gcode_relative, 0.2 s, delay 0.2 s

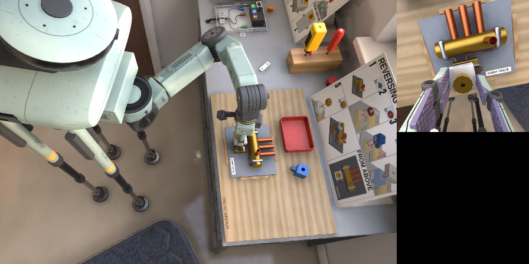R 581 -14 104, 2 1 -100, 2 -100 -1, 43. Base. Camera 510 -438 1053, -7 39 -92, 98 17 0

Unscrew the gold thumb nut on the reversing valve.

G91 G1 X0.0 Y0.0 Z0.0 A0.0 B0.0 C0.0 S3.0
